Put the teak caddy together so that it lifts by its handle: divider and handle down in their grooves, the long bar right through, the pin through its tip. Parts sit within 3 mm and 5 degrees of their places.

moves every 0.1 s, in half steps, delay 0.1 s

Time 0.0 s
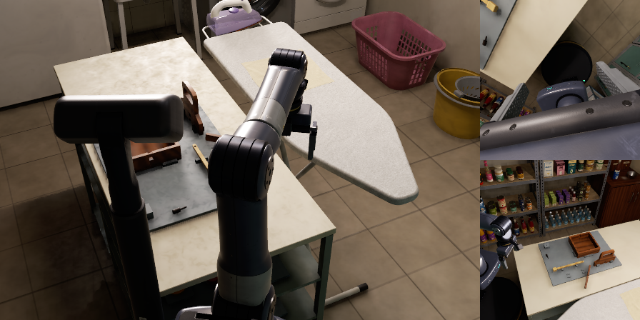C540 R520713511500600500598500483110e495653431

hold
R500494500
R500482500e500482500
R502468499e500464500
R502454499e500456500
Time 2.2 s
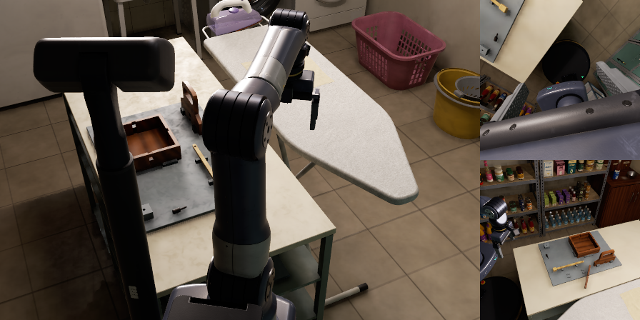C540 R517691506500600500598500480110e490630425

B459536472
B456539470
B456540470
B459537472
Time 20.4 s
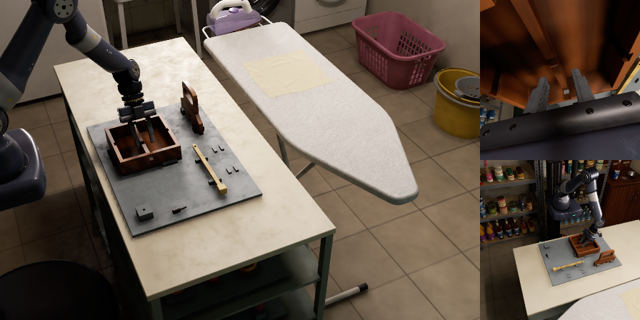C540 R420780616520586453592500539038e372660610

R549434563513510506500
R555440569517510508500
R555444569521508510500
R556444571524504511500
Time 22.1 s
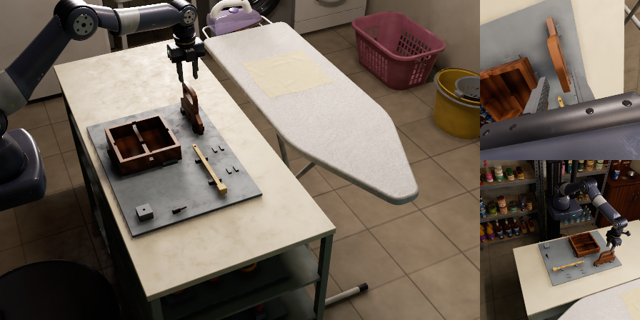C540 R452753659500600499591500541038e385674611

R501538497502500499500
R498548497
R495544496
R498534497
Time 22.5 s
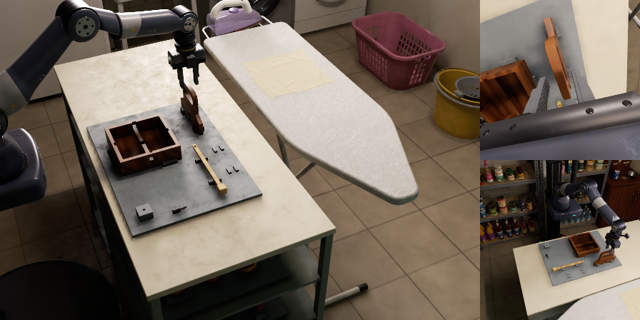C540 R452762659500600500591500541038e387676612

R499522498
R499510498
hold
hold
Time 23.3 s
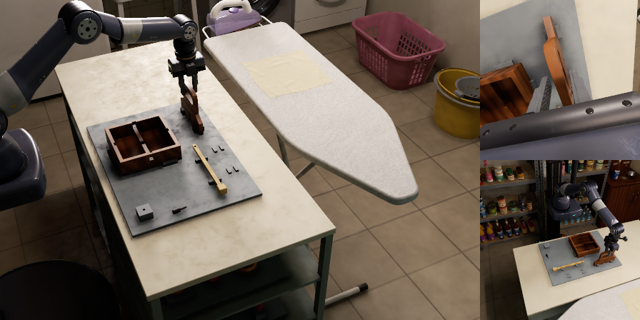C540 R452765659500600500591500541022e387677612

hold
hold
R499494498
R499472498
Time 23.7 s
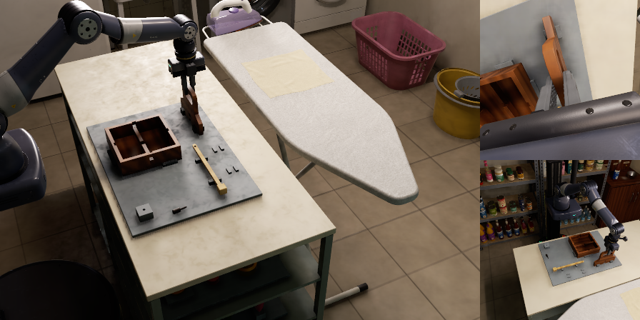C540 R452765659500600500591500541013e387677612

R499442498
R497412495500502500500
R492400488501508502500
R480422473502524503500
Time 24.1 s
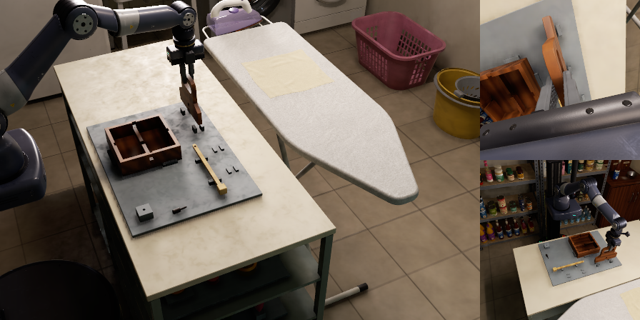C540 R451747657500600500593500536013e384671610

R467458457504542502500
R460486450502550503500
R459496448503552505500
R460502450503552505500
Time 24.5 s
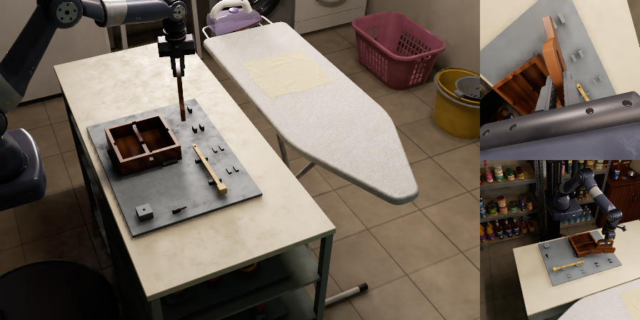C540 R443744647498600504600502499013e378659602

R459502448503552505500
R457502449502550506500
R457500449502550506500
R456500452501550504500
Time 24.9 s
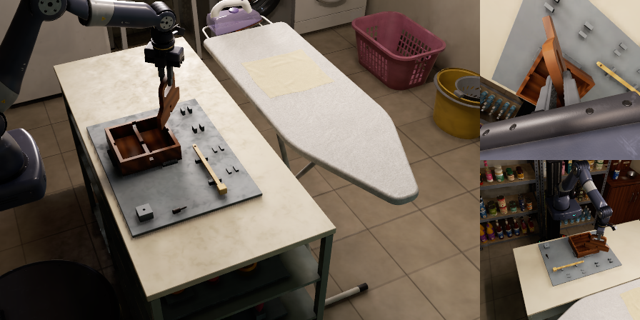C540 R433745636496600507592506461013e371650595

R458500451501550504500
R458500451502550506500
R458500451502550506500
R461500452502550506500
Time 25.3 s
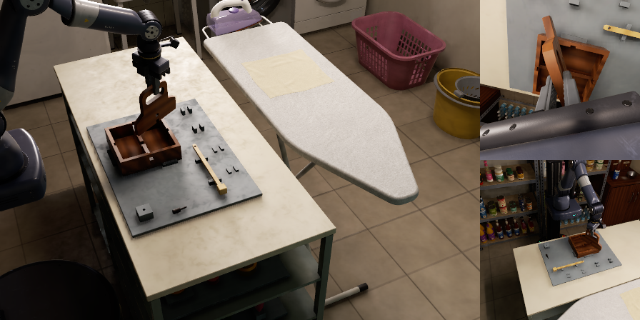C540 R426746627495599509573510433013e364644588

R461500452500550507500
R462500458500546507500
R466504463502538506500
R476514475501524504500
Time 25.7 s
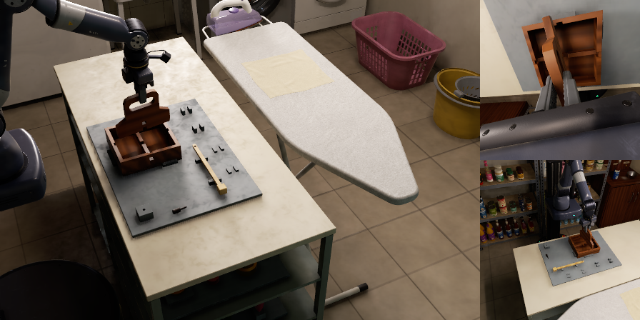C540 R417746618494599512545513412013e358639582

R488522489501512502500
R495516496500504500500
hold
hold
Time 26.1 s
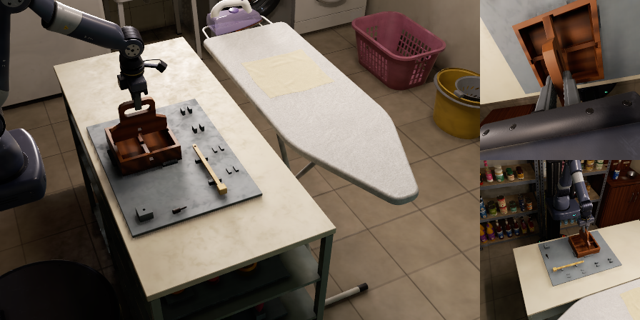C540 R416750617494599512540513410013e359639582

R501502502
R503506501
R502506499
R501504497502500499500
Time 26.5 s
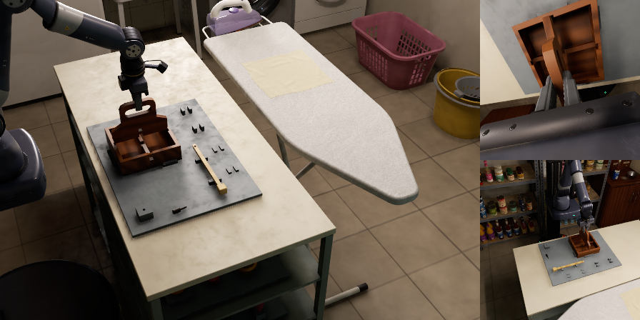C540 R417751617494599512541513410013e360640582

R501502494
R503500493
R503500493
R501500494
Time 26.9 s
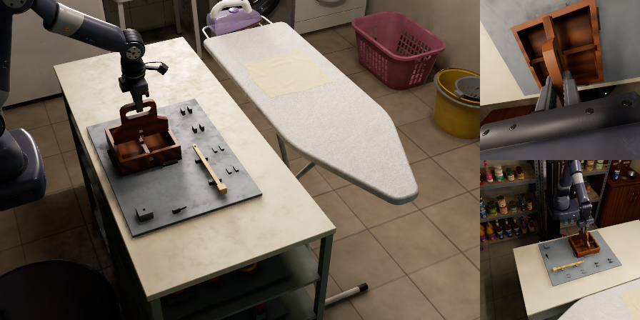C540 R417752616495599513541514410013e360640582

R497502499493500497500
R496506508488500493500
R492514513486500493500
R492520513487500494500
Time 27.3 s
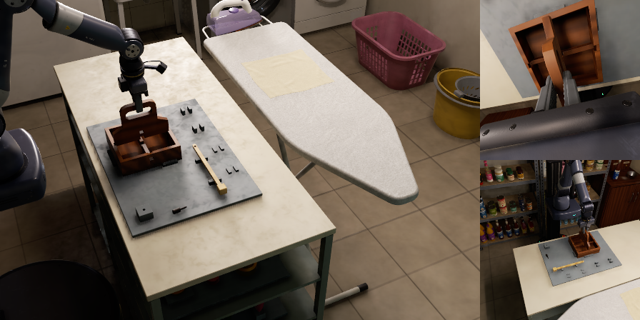C540 R416754618498600506541507409013e360641585

R493524512491500497500
R496528508494500499500
R498528504
R498524501
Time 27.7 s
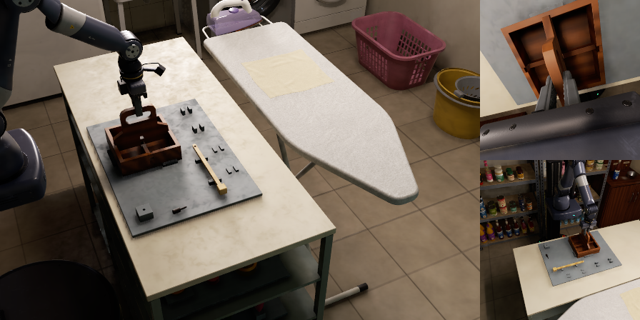C540 R416760620500600500541500409013e362643589

R497518499
R499512498
R499506498
R499504498
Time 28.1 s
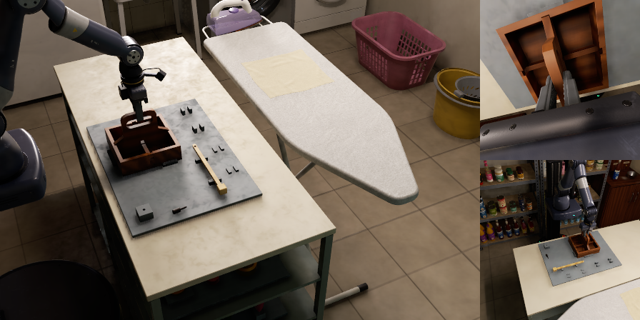C540 R416763620500600501541501409013e364644590

hold
hold
R497500499500500500533
hold
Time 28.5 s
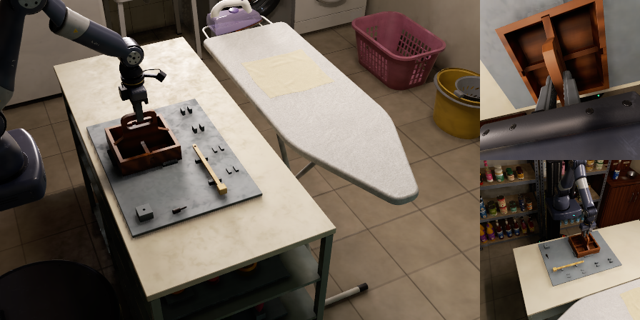C540 R415763620499600500541501409023e364644590

hold
hold
hold
hold
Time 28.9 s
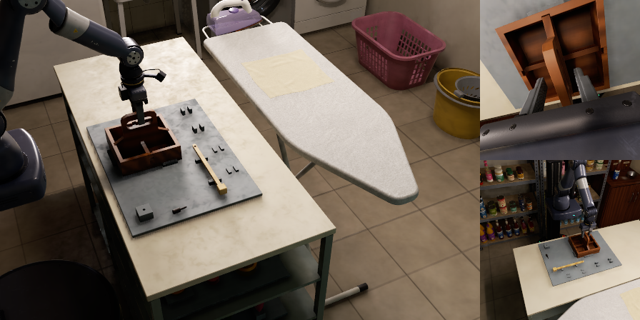C540 R415764620499600501541501409046e364644590

R501494497
R501470497
R506446494500504500500
R525444476500518500500
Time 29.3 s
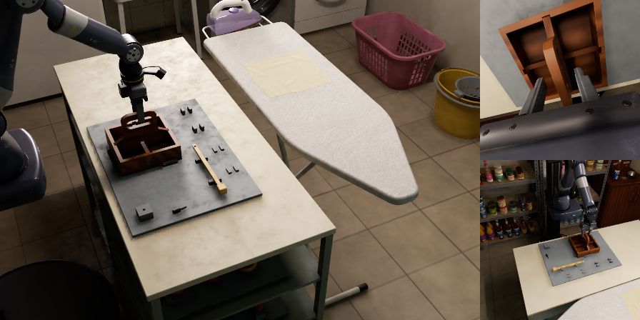C540 R416757619499600501540501408046e361642588

R549460458502534503500
R565492445503546505500
R570522439501552504500
R572534438501552504500
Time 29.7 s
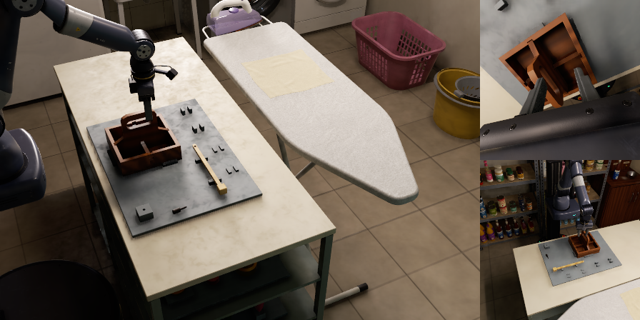C540 R429755608497600502508503400046e368645583

R572534438503552505500
R572532438503552505500
R571532441501552504500
R574532441501552504500
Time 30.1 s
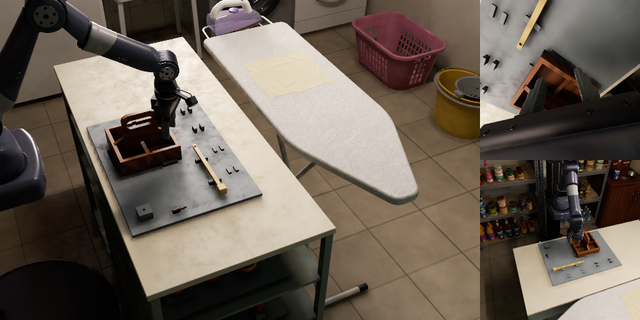C540 R447763594494600506464504407046e382653578

R576534440503552505500
R576534440503550505500
R575534439502552506500
R575534439502552506500
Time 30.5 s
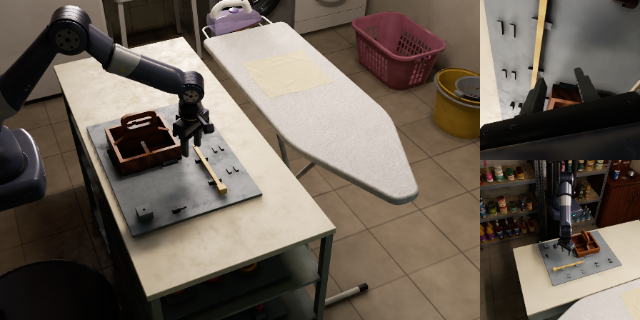C540 R462770582492599511434503425046e395667571

R575534439503550505500
R568530440503548505500
R559526444501542504500
R540526462501528502500
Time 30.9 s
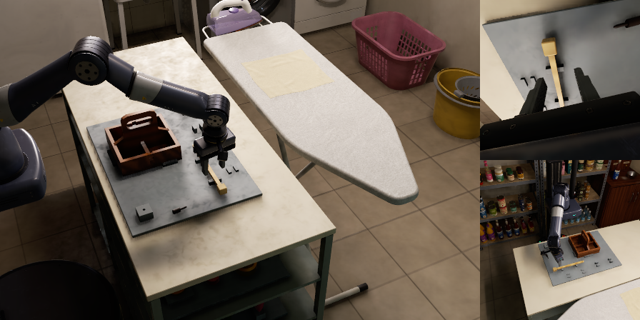C540 R478778568492598515411500455046e405683563

R521526481500514500500
R506514494500506500500
R499504498
hold
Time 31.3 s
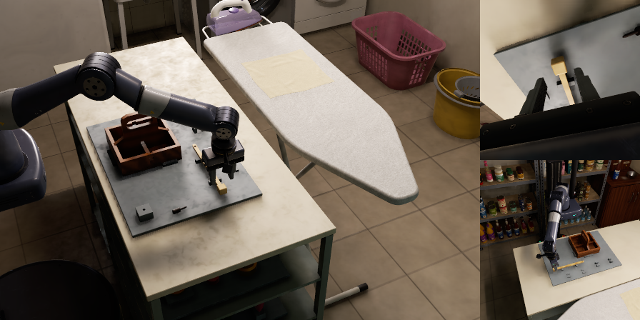C540 R480781567492598516409499459046e407689561

hold
hold
R498498501
hold
R498498504
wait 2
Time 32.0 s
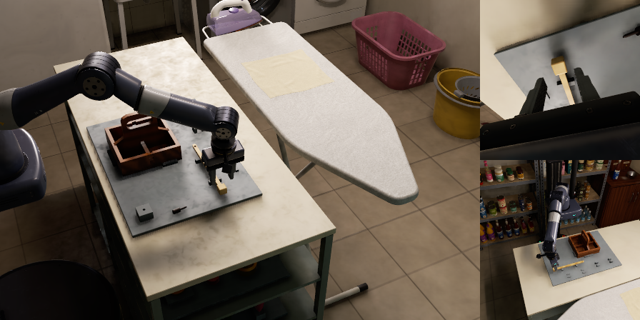C540 R480781567493598516409500459046e407688562

hold
R499516498
R499536498
R497544499
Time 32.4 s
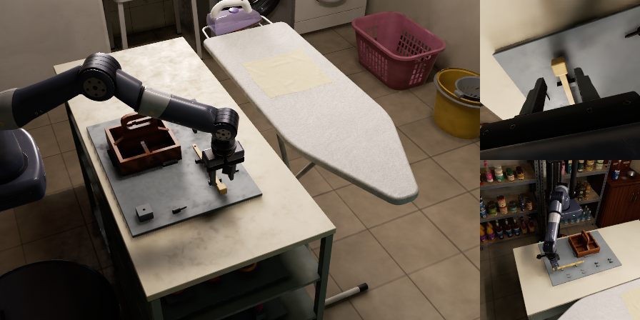C540 R480785567492598516409500459046e408691561

R497540499
R497530499
R497520499
hold
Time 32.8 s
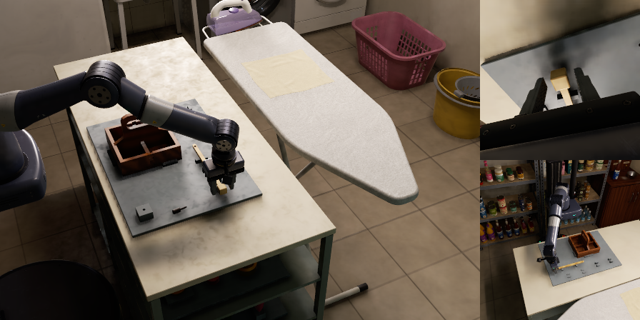C540 R480792567492598516409500459046e409695561

R499500498
hold
hold
R497498499500500500460
R497498499500500500460
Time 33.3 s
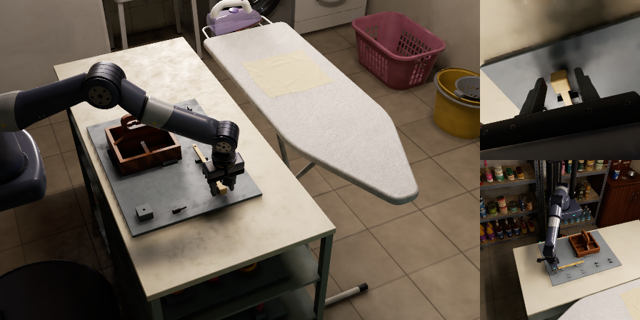C540 R480792567492598516409500459046e409695561

R498498501500500500460
hold
hold
hold
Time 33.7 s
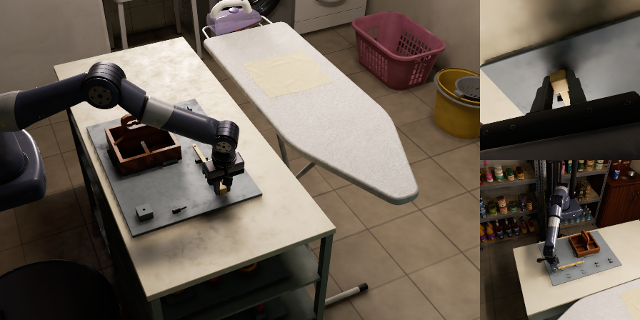C540 R480792567492598516409500459023e410695561

R497494499
R497468499
R496438498499500498500
R480412484496500498500
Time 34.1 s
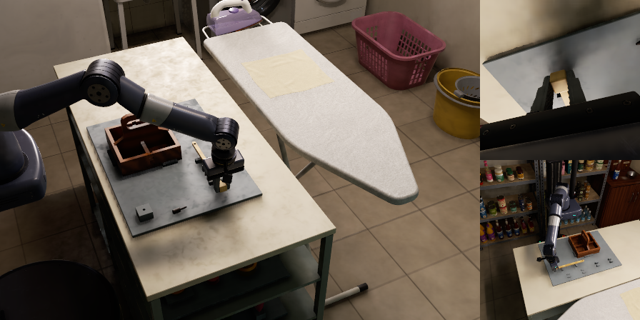C540 R480786567493599516409500459023e408690561

R459404467492500496500
R436420447487502494500
R418446430481502493500
R412460421481500493500
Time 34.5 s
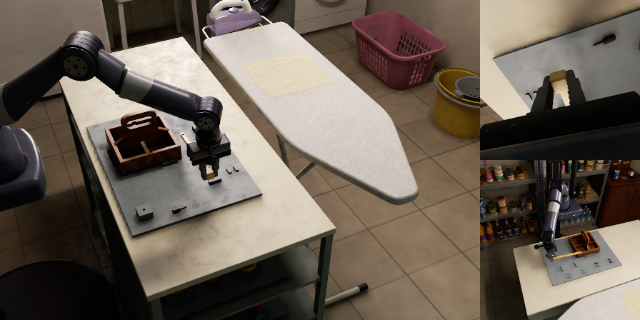C540 R467769556498600506408501460023e396668559

R416468424483500492500
R428498435485500496500
R444528451488498496500
R470542479
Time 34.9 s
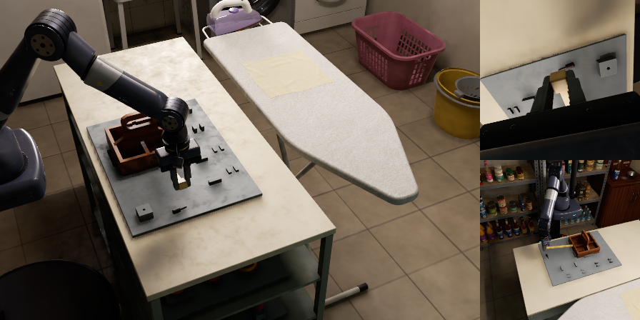C540 R452769542503600495409500459023e386657555

R487540502
R491524516
R491504518
R492496513
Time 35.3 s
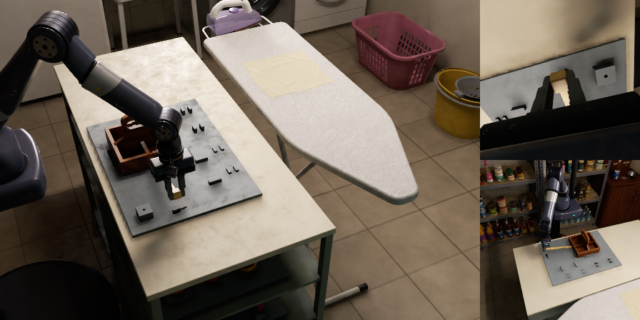C540 R449774544503600494409500459023e387658556

R496498505
hold
hold
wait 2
R496500505
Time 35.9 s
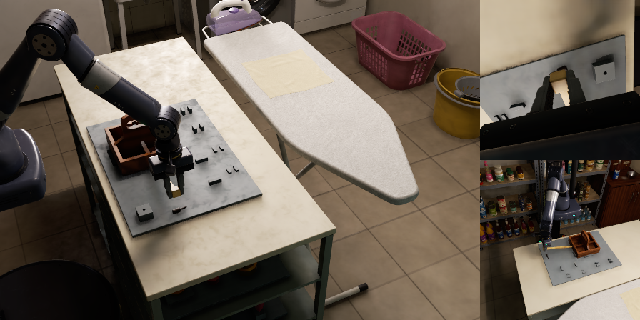C540 R449774545503600495409500459023e386657556

R494502509499500498500
R494500509
R494498506
R497498502501500502500
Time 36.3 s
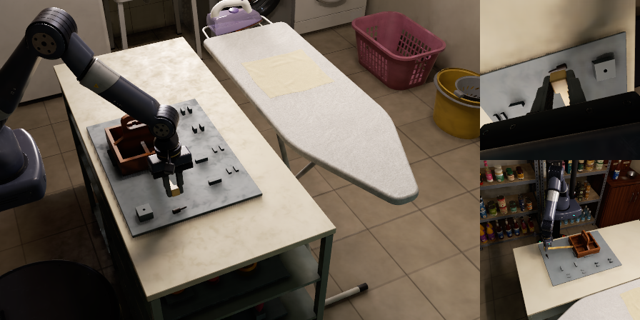C540 R448774546504600494409501459023e386657557

R498504501505500504500
R498518501512500507500
R497532499517500508500
R495540503520500508500
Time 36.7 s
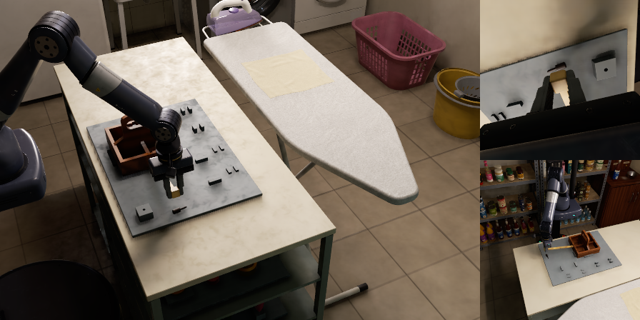C540 R448779546498600503409500459023e389660555

R494542506519500507500
R496526505512500504500
hold
hold
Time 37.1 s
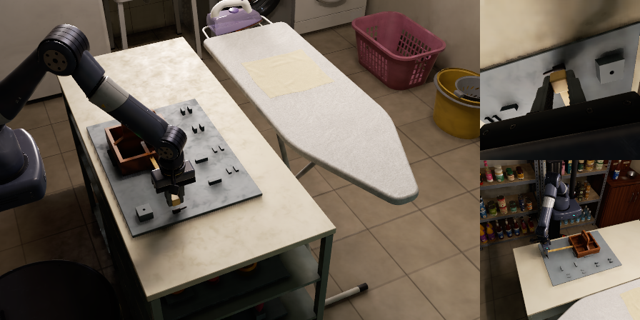C540 R447784547496599511409500459023e393665552

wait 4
R499500498
hold
hold
hold
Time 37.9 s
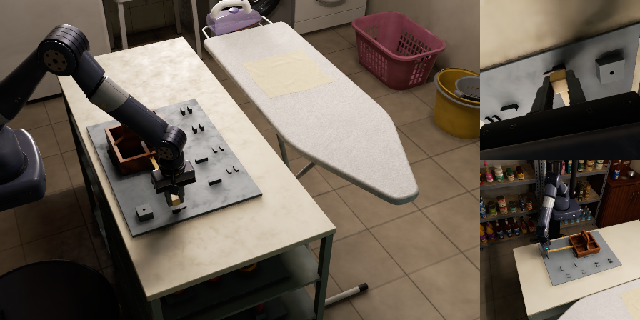C540 R448784547496599511409500459023e393665552

R494506509503500501500
R489512519507500503500
R483512533
R479510545504500502500
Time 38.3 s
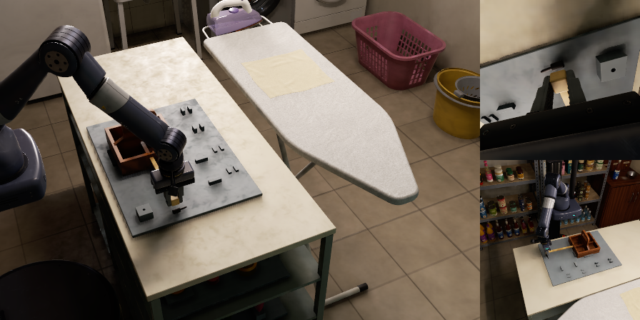C540 R445787553494599515409500459023e393666553

R476506554
R472504559
R470502563
R470498563
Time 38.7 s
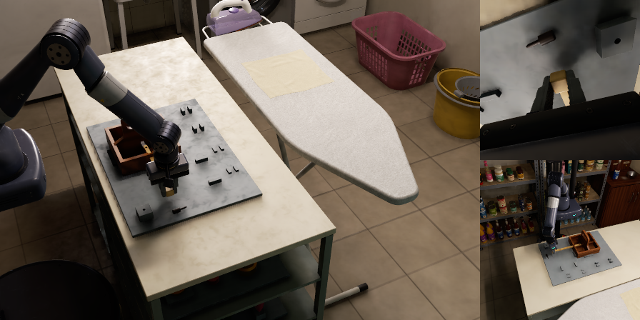C540 R440788564493599516409500460023e392663560

R469498561
R470500560
R469498561
R469498561
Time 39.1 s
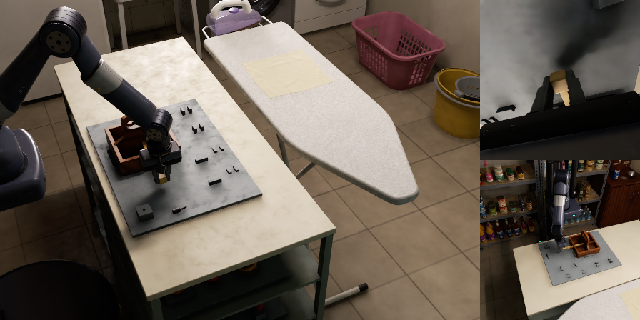C540 R433787580494599515408500460023e389660568

R468498564
R469498561
R475498550
R482498538
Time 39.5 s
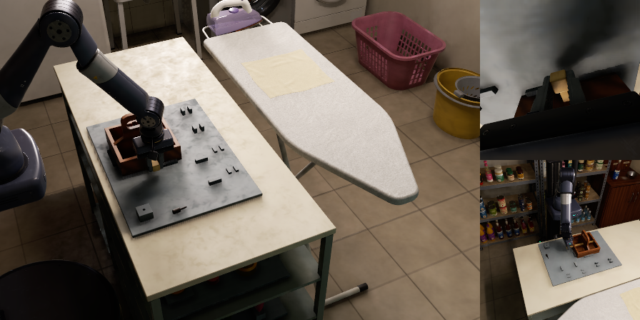C540 R428787591494599515409500460023e387658576

R488500525
R493500514503500501500
R496500505
hold
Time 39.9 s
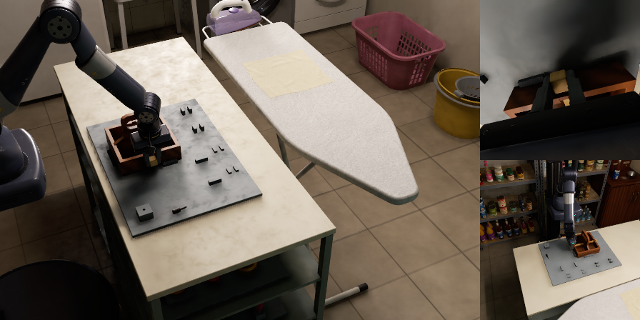C540 R426788595494599516409500460023e386658578

hold
R498498501500500500515
hold
hold
hold
